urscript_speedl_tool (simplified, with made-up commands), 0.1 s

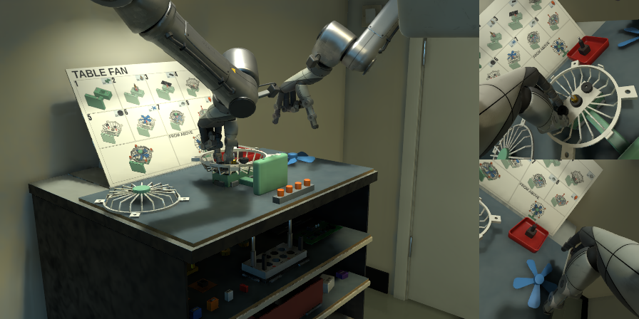R 136 233 1296, 0 100 0, -73 0 68, 73, tips 9 -10 133, 16 112 134, 7 47 80, -11 44 71. L -44 284 1095, 1 100 0, 52 0 -85, 10, tips 15 -31 135, 17 -67 135, 7 -48 70, -11 -44 62. Camera 346, 0 25 97, 100 2 0

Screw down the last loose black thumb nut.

right: speedl(in_tool([-0.001, 0.000, 0.000, 0.00, 0.00, 0.00]), a=5)
right: rq_move(74)
right: set_thumb([0.000, 0.000, 0.000])
right: set_index([0.000, 0.000, 0.000])
right: set_middle([0.000, 0.000, 0.000])
right: set_ring([0.000, 0.000, 0.000])
left: speedl(in_tool([0.004, -0.002, -0.013, -0.01, 0.01, -2.20]), a=5)
left: rq_move(227)
left: set_thumb([-0.001, 0.017, 0.000])
left: set_index([0.000, -0.021, 0.000])
left: set_middle([0.000, 0.000, 0.000])
left: set_ring([0.000, 0.000, 0.000])
